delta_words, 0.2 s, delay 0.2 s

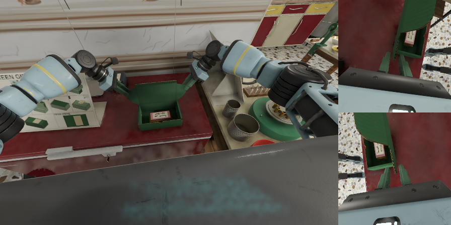R 87 439 521, -56 83 -9, -16 0 99, 25. L -216 437 472, 55 83 10, 19 0 -98, 24. Base. Head -8 52. Camera 608, 0 79 61, 100 0 0

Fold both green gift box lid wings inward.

R left 4 down 5 tipaway 0 L right 4 down 4 away 1 tipaway 0 B500500500
